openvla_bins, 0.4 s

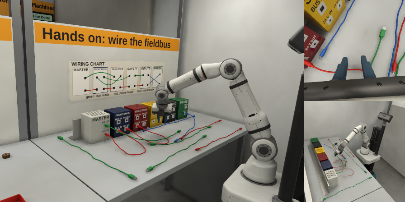R 62 119 1418, 3 77 64, 98 9 -15, 30. Base. Camera 510, 6 -98 -21

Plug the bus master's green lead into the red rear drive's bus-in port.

187 142 168 125 177 139 69 128 128 128
